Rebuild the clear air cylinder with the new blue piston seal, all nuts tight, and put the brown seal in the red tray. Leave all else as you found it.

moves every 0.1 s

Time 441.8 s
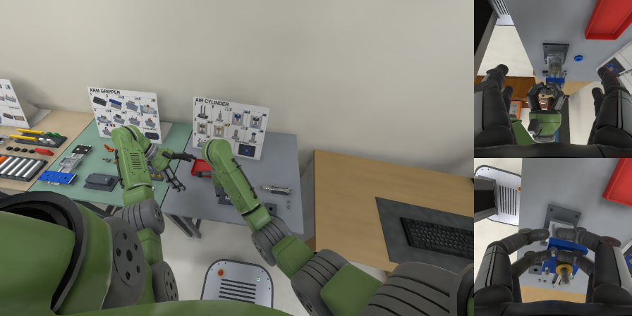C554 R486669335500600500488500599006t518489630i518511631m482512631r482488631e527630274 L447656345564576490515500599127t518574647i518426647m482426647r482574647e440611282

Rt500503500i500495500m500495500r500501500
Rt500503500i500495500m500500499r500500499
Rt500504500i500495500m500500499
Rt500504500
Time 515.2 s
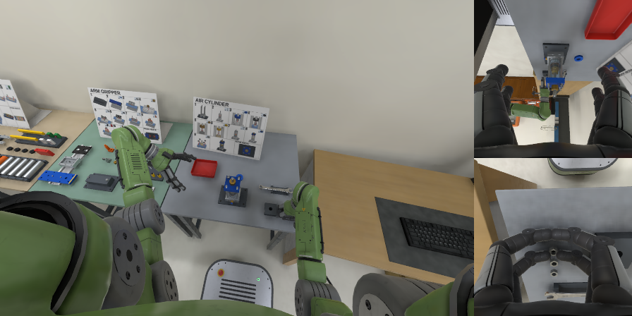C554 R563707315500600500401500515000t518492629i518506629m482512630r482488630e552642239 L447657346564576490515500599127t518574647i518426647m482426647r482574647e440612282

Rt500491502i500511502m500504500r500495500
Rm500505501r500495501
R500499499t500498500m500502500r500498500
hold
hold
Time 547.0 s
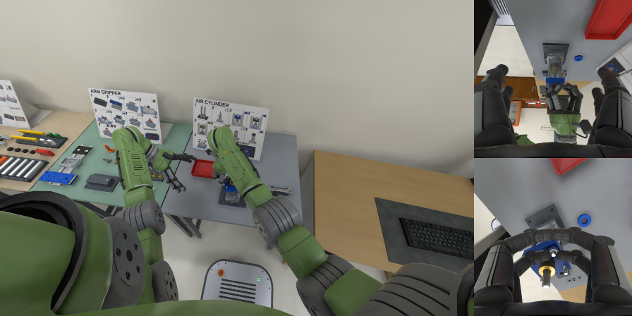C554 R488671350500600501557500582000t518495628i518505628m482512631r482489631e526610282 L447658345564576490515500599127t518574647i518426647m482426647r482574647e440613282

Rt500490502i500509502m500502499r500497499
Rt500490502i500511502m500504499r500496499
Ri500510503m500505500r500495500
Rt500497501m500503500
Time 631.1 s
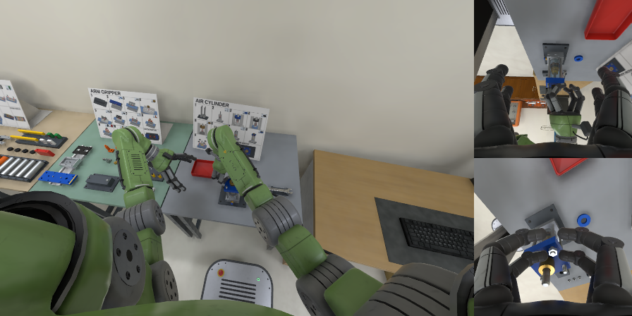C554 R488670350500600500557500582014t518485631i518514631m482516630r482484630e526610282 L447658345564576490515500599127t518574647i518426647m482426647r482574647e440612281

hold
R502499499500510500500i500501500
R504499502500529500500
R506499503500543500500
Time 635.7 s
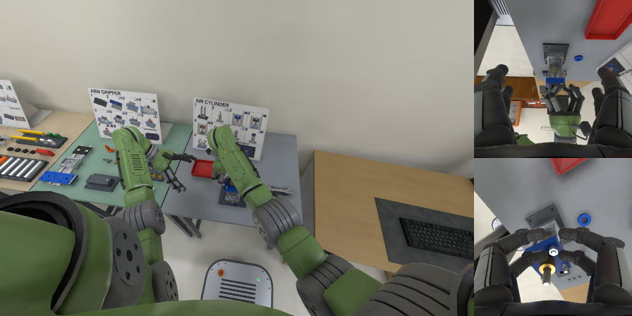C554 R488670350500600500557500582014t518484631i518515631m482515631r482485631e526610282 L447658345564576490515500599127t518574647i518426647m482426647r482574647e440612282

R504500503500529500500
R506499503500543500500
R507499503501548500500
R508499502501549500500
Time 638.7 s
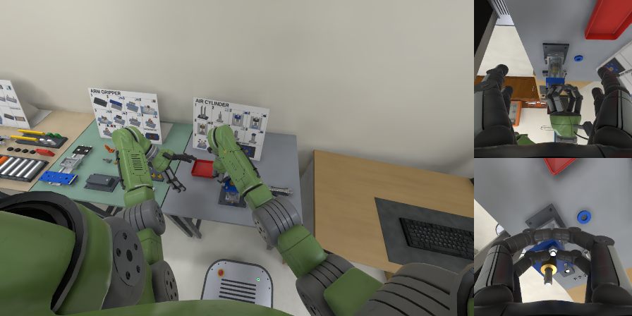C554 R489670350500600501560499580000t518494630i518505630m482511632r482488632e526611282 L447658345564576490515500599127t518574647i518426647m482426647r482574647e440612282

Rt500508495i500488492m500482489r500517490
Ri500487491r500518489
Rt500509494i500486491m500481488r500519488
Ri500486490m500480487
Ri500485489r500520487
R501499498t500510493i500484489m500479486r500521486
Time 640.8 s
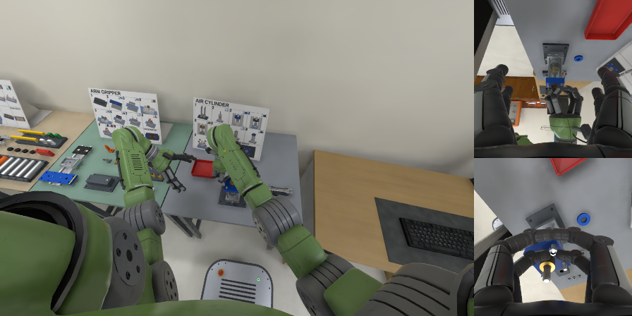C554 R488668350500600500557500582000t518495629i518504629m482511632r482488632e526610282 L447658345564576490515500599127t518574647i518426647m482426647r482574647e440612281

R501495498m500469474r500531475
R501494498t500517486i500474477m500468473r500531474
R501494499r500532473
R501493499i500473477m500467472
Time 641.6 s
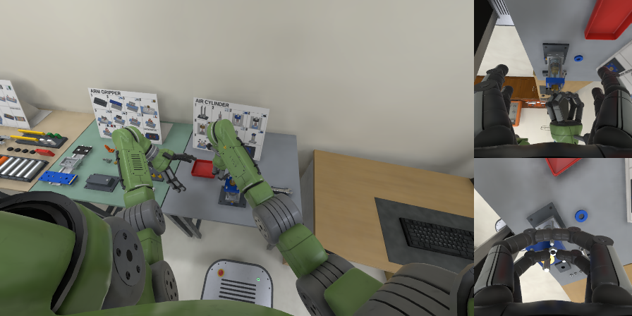C554 R489663351500600500563500578000t518495629i518504629m482511632r482488632e526608283 L447658345564576490515500599127t518574647i518426647m482426647r482574647e440612282

R510496506500518500500
R510498506500520500500
R510498506500520501500
R510499506501520500500
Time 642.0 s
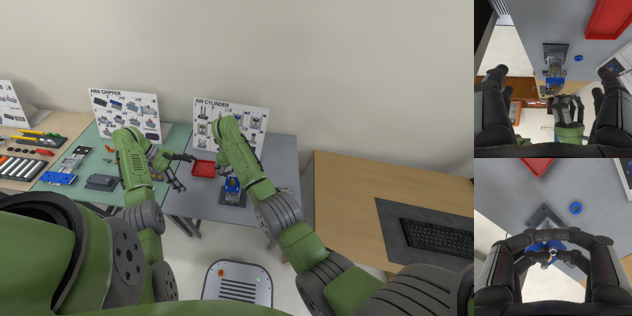C554 R493662353500600500579500561000t518495629i518504629m482511632r482488632e528608285 L447658345564576490515500599127t518574647i518426647m482426647r482574647e440612281

R511499506501520500500
R511498507500520500500
R511499506500520500500
R510498507500519500500
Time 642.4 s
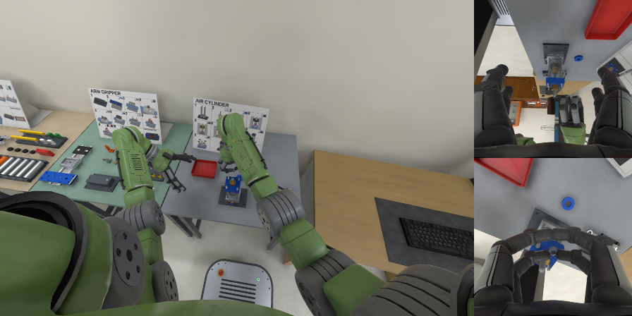C554 R497662357500600500595500532000t518495629i518504629m482511632r482488632e529608286 L447658345564576490515500599127t518574647i518426647m482426647r482574647e440612281

R511499506500519500500
R511498505500520500500
R511499503501520500500
R513500499501520500500
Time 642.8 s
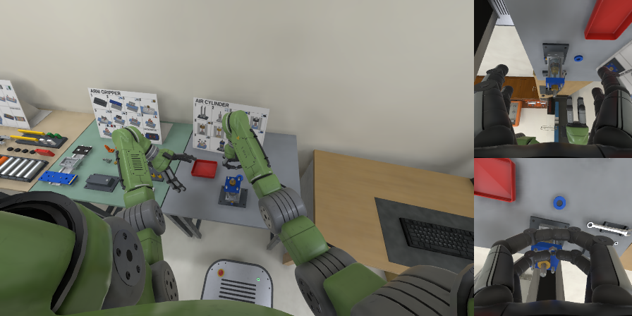C554 R501662359500600500600500504000t518495629i518504629m482511632r482488632e531609288 L447658345564576490515500599127t518574647i518426647m482426647r482574647e440612281

R514502495500520500500
R515502493500520500500
R516502492500520500500
R516502491500520500500
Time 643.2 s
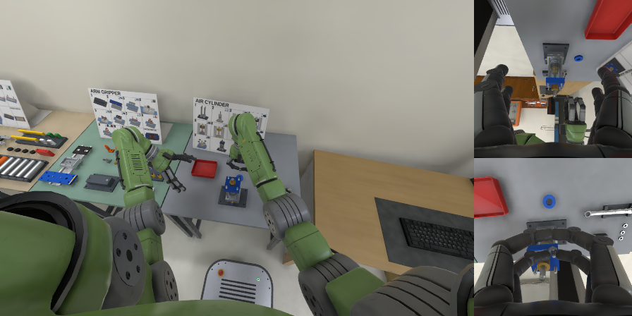C554 R506663357500600501598500479000t518495629i518504629m482511632r482488632e534613285 L447658345564576490515500599127t518574647i518426647m482426647r482574647e440612281

R515502491500519500500
R515502491500519500500
R515502491500520500500
R516502491499520500500
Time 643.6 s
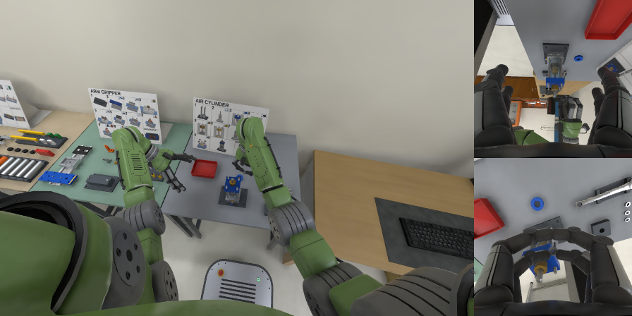C554 R513664354500600501586501449000t518495629i518504629m482511632r482488632e537616281 L447658345564576490515500599127t518574647i518426647m482426647r482574647e440612281

R516502491499520500500
R516502491500520500500
R516503491500520500500
R515502491500519500500
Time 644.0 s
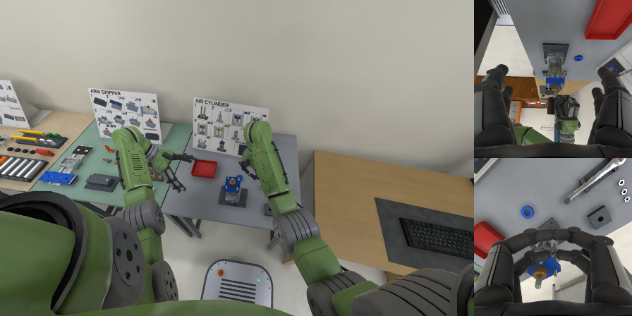C554 R519665351500600501568501427000t518495629i518504629m482511632r482488632e540619277 L447658345564576490515500599127t518574647i518426647m482426647r482574647e440612282

R515502492500519500500
R516503492499520500500
R516503491499520500500
R516502491500520500500
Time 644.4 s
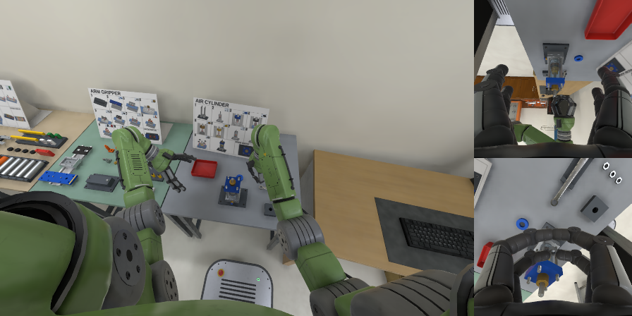C554 R525666347500600500544500410000t518495629i518504629m482511632r482488632e543622274 L447658345564576490515500599127t518574647i518426647m482426647r482574647e440612282

R515502491500520499500
R515502491500520499500
R515502491500519500500
R516502491500519500500
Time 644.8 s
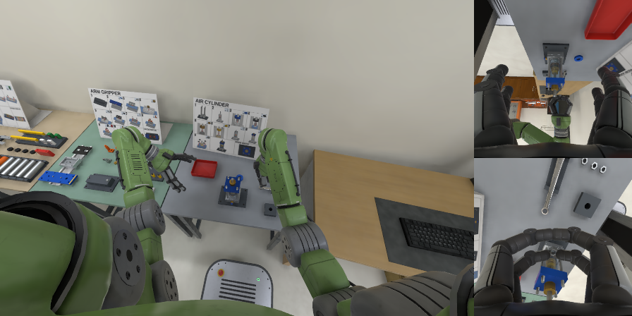C554 R531667344500600501517501402000t518495629i518504629m482511632r482488632e545625270 L447658345564576490515500599127t518574647i518426647m482426647r482574647e440612282

R515503491499520500500
R515504490499520500500
R514505489500520500500
R513507487500520500500
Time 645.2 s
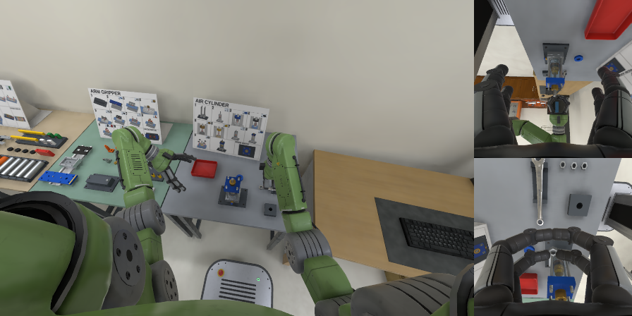C554 R537669340500600500488500401000t518495629i518504629m482511632r482488632e547627266 L447658345564576490515500599127t518574647i518426647m482426647r482574647e440612282

R512509486500519500500
R511511485500519500500
R511510485500520500500
R512510485500520500500
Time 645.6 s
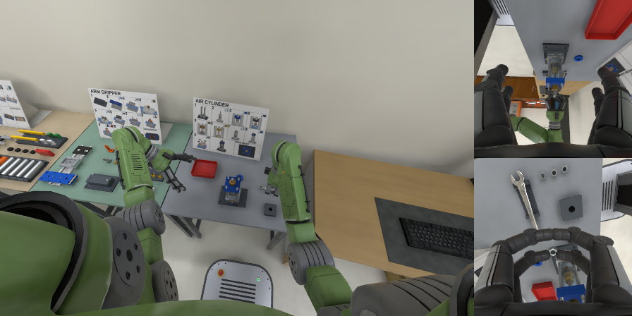C554 R542673335500600501461500408000t518495629i518504629m482511632r482488632e549631260 L447658345564576490515500599127t518574647i518426647m482426647r482574647e440612282

R512510485500520500500
R512511485500520500500
R511510485499520500500
R511510485499519500500
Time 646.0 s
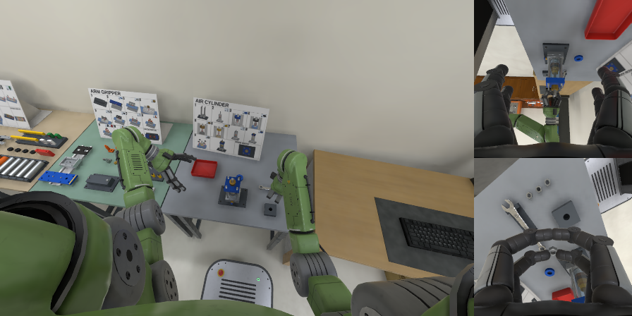C554 R546678329500600500436500423000t518495629i518504629m482511632r482488632e551635254 L447658345564576490515500599127t518574647i518426647m482426647r482574647e440612282

R511510486500519500500
R511511485500520500500
R511510485500520500500
R511510485500520500500
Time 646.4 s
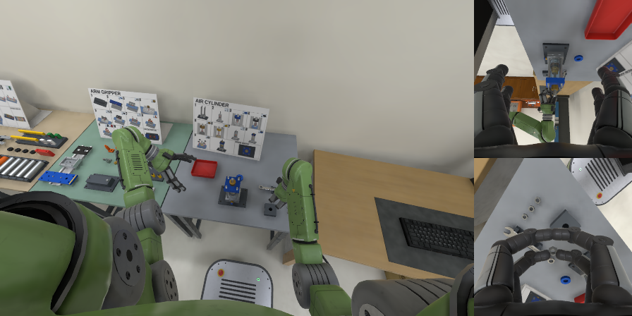C554 R551682323500600500417500444000t518495629i518504629m482511632r482488632e551638248 L447658345564576490515500599127t518574647i518426647m482426647r482574647e440612282

R511510485500520500500
R511511485500519500500
R512510485500519500500
R512510486500520500500
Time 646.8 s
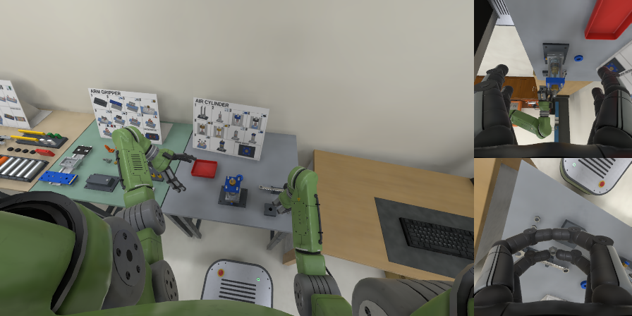C554 R555686318500600500406500466000t518495629i518504629m482511632r482488632e552640242 L447658345564576490515500599127t518574647i518426647m482426647r482574647e440613282

R512510485500520500500
R511510485500520500500
R511510485500520500500
R510512486500518500500
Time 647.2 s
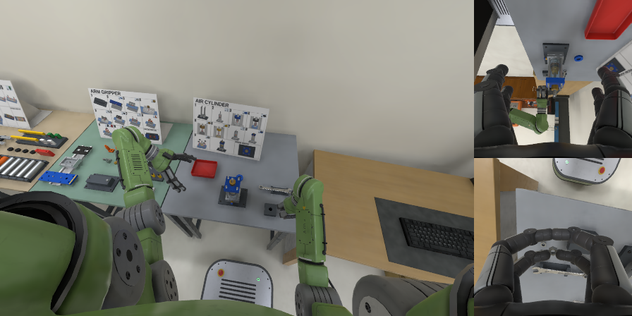C554 R560691312499600501400499498000t518495629i518504629m482511632r482488632e551641236 L447658346564576490515500599127t518574647i518426647m482426647r482574647e440613282

R509517488500515500500
R506523491500511499500
R503530495500506499500
R501526497500502500500
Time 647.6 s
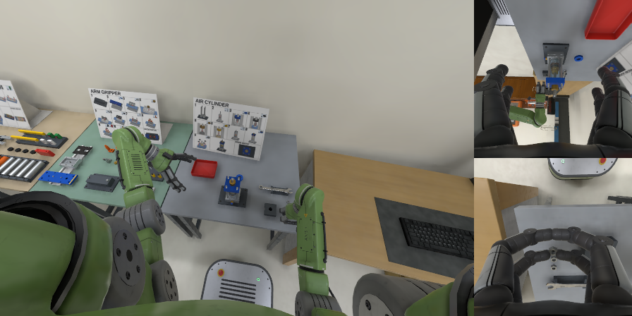C554 R562700308500600500401500515000t518495629i518504629m482511632r482488632e551643232 L447658346564576490515500599127t518574647i518426647m482426647r482574647e440613282

R500514499
R500503499
hold
hold
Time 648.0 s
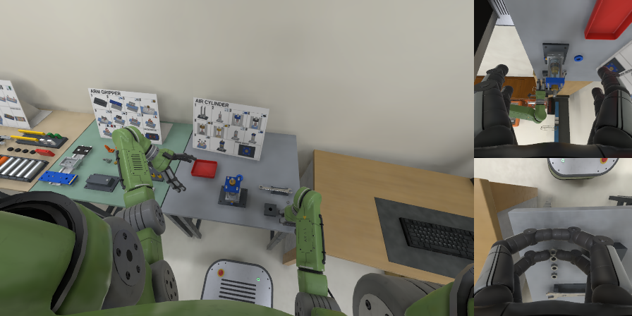C554 R562704308500600500401500515000t518495629i518504629m482511632r482488632e551643232 L447658346564576490515500599127t518574647i518426647m482426647r482574647e440613282

hold
R501505500e500508501
R501510500
R501508499
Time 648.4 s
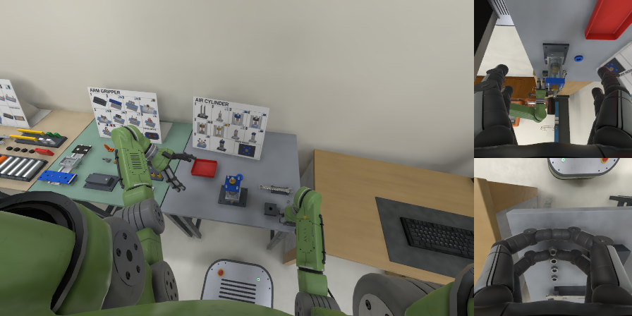C554 R562704308500600500401500515000t518495629i518504629m482511632r482488632e551643232 L447656345564576490515500599127t518574647i518426647m482426647r482574647e440611282

hold
R500500499
hold
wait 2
R500501500
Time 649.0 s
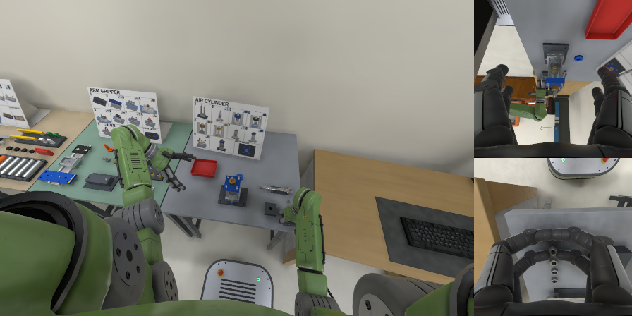C554 R562705308500600500401500515000t518495629i518504629m482511632r482488632e551643232 L447656346564576490515500599127t518574647i518426647m482426647r482574647e440611282

R500503500
R500503499
R501502499
R501502499
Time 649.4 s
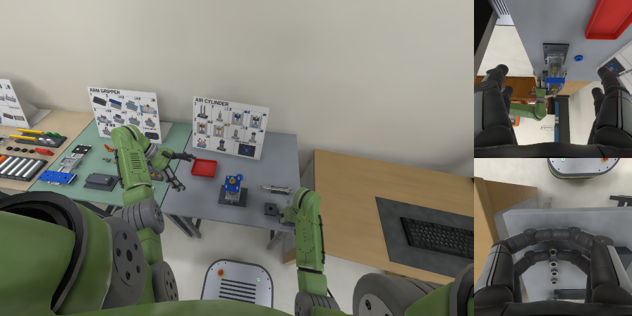C554 R562706309500600500401500515000t518495629i518504629m482511632r482488632e551644232 L447656346564576490515500599127t518574647i518426647m482426647r482574647e440611282

hold
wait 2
Rt500512490i500480484m500474480r500526480
Rt500500497i500497495m500490492r500511492
Rt500491501i500510501m500503498r500498498
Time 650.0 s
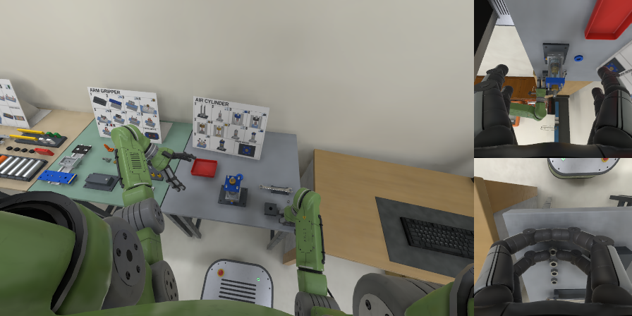C554 R562706309500600501401500515000t518493628i518505628m482511631r482488631e551644232 L447656346564576490515500599127t518574647i518426647m482426647r482574647e440611282

Rt500490502i500511502m500505499r500496499
Rm500505500r500495500
hold
Rm500501500r500499500
hold
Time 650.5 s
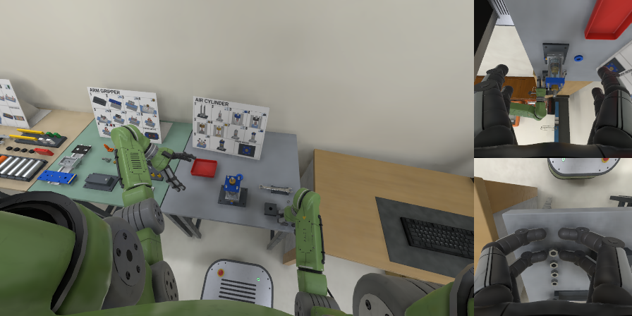C554 R562706308500600500401500515015t518484631i518515631m482516631r482484630e551644232 L447656346564576490515500599127t518574647i518426647m482426647r482574647e440611282

Rr500501500
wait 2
R500495499e500506501
R500489499
R498480500
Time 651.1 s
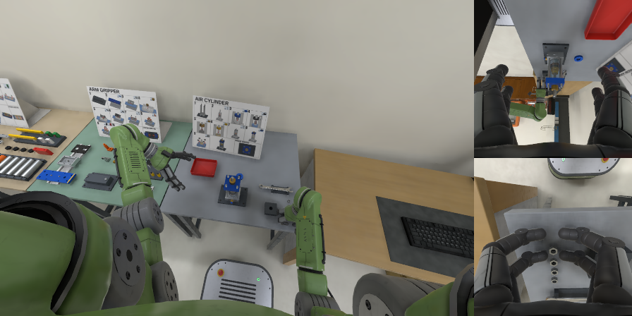C554 R562704308500600500401500515015t518484631i518515631m482516630r482485630e551644232 L447655346564576490515500599127t518574647i518426647m482426647r482574647e440610282

R496472502
R491469504
R486469506
R481470509
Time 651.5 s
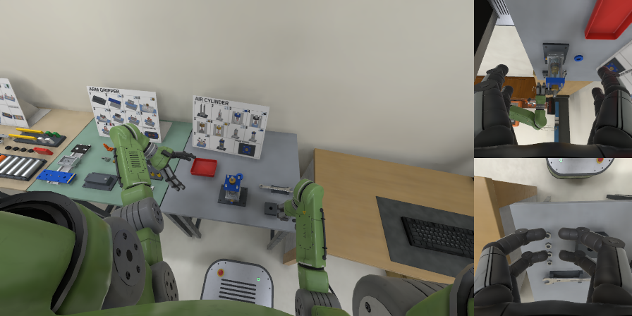C554 R559691310500600501401500515015t518484631i518515631m482516630r482485630e551642234 L447654346564576490515500599127t518574647i518426647m482426647r482574647e440609282

R479471510
R478472510
R478472509
R478472510
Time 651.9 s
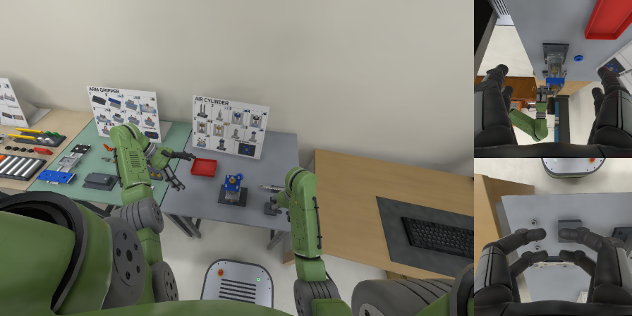C554 R550679315500600500401500515015t518484631i518515631m482516630r482485630e551640241 L447654346564576490515500599127t518574647i518426647m482426647r482574647e440609282

R478471510
R478471510
R479471510
R479471510
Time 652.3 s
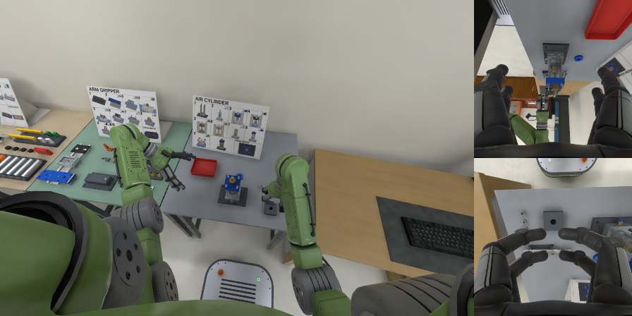C554 R541668319500600500401500515015t518484631i518515631m482516630r482485630e550633248 L447654346564576490515500599127t518574647i518426647m482426647r482574647e440609282

R479471509
R479472509
R481474508
R486480506
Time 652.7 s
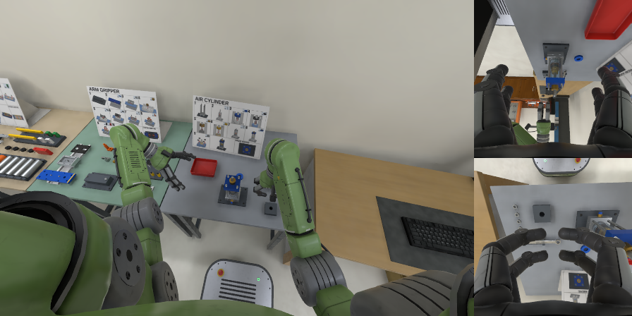C554 R532656324500600500401500515015t518484631i518515631m482516630r482485630e548621253 L447654346564576490515500599127t518574647i518426647m482426647r482574647e440609282

R492488504
R497494501
hold
hold
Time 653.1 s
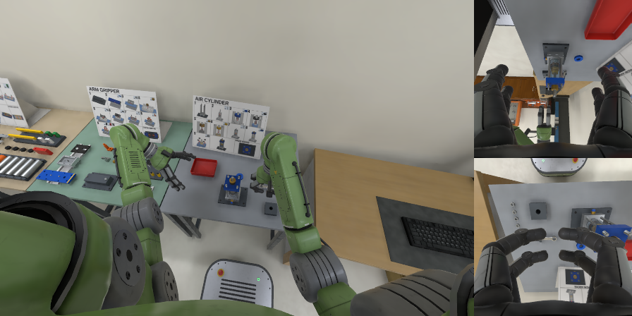C554 R529652325500600500401500515015t518484631i518515631m482516630r482485630e547618255 L447654345564576490515500599127t518574647i518426647m482426647r482574647e440609282

R501500499
Ri500501500
Rt500494506i500507506m500506506r500493506
Rt500477515i500525516m500524516r500476516
Rt500456517i500540517m500539517r500460517
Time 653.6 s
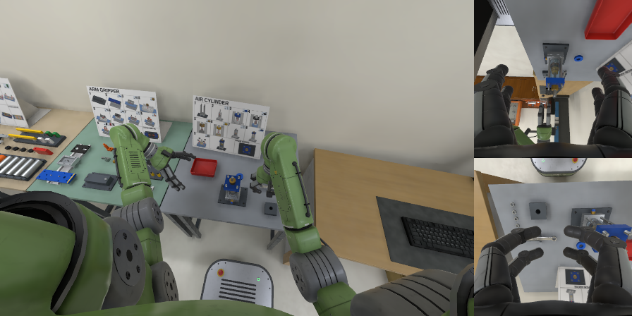C554 R529653325500600500401500515044t518470642i518530642m482530642r482471642e547618255 L447654345564576490515500599127t518574647i518426647m482426647r482574647e440609282

Rt500454510i500546510m500546510r500454510
Rt500468502i500533502
Rt500483498i500521498m500521498r500479498
Rt500492498m500510498r500490498
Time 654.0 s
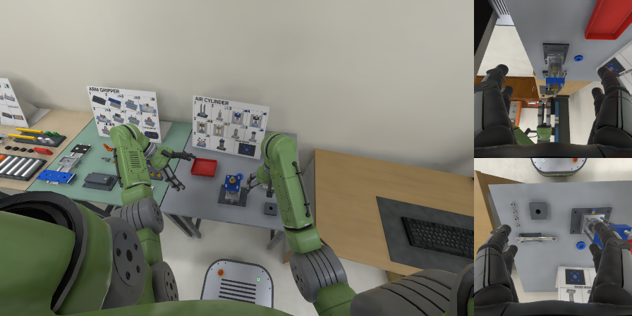C554 R529653325500600500401500515126t518428648i518571648m482571648r482429647e547618255 L447654345564576490515500599127t518574647i518426647m482426647r482574647e440609282

hold
Rt500504499i500499499m500498499r500502499
R498499500t500511500i500492500m500491500r500509500
R495498502t500513500i500489500m500489500r500512500
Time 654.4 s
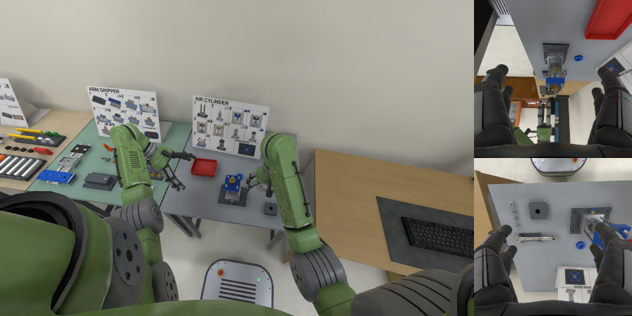C554 R529652325500600500401500515118t518434647i518568647m482567647r482433647e547618255 L447654345564576490515500599127t518574647i518426647m482426647r482574647e440609282

R489497505t500510500i500489500m500489500r500511500
R483496508t500506499i500490499m500489499r500511499
R479495510t500504499i500490499m500489499r500510499
R476494511t500504500i500497500m500496500r500504500
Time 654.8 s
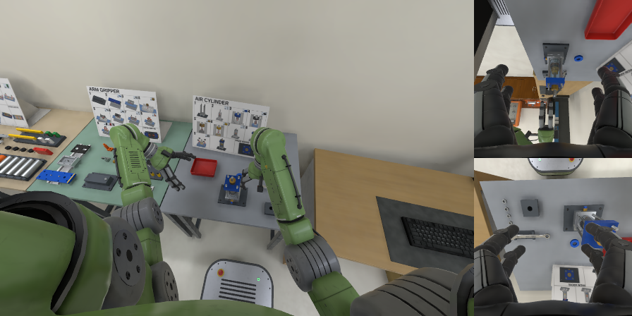C554 R521651329500600500401500515096t518443646i518555647m482553646r482447646e544617260 L447654345564576490515500599127t518574647i518426647m482426647r482574647e440609282

R475494512t500506500i500495500m500496500r500503500
R475494513t500501501i500492501m500491501r500509501
R475494512t500513501i500471498m500471498r500529498
R475495511t500501500i500499500m500501500r500501500
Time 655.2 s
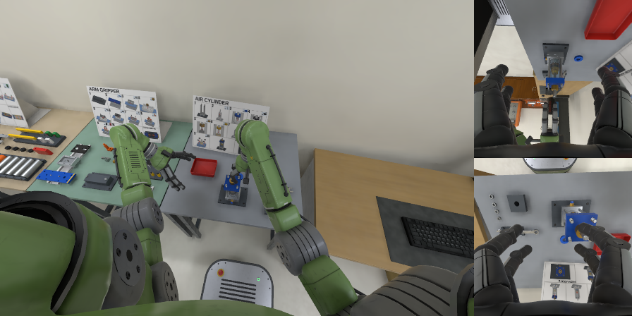C554 R511649335500600500401500515071t518452648i518539647m482537647r482463646e539614267 L447654345564576490515500599127t518574647i518426647m482426647r482574647e440609282

R475497511t500501500m500508500r500492500
R477499511t500496499m500515500
R479505509
R482511506
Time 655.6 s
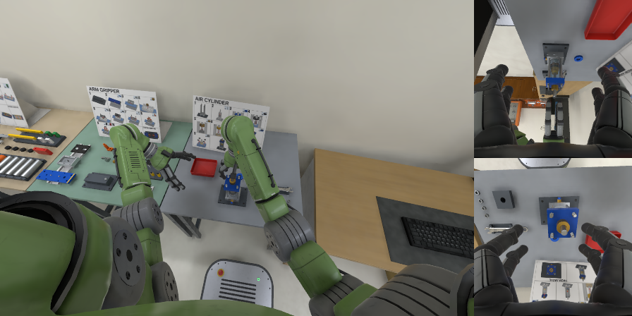C554 R501650339500600500401500515085t518449647i518550647m482551647r482449647e533614274 L447654345564576490515500599127t518574647i518426647m482426647r482574647e440609282

R486518502
R491523501
R495527500
R498528499
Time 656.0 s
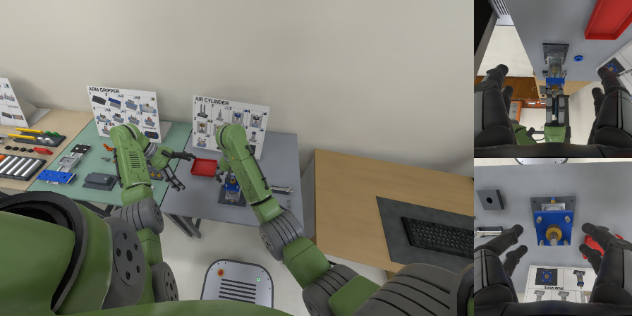C554 R497659340500600500401500515086t518449647i518551647m482551647r482449647e531621276 L447654345564576490515500599127t518574647i518426647m482426647r482574647e440609282

R500525499
R500521499
R501515499
R501509498
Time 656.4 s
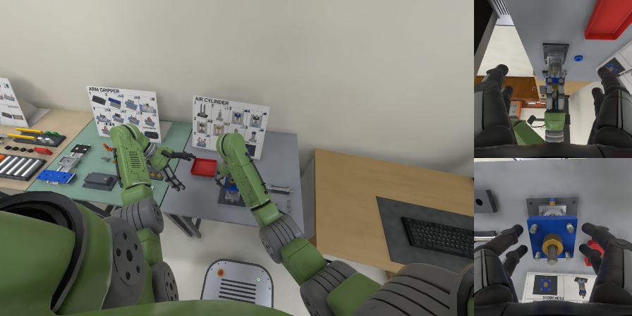C554 R497668340500600500401500515086t518449647i518551647m482551647r482449647e531626274 L447654345564576490515500599127t518574647i518426647m482426647r482574647e440609282

R501504498
R501501498
Re501479498
Re501479498
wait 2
Rt500506500i500498500m500497500r500502500
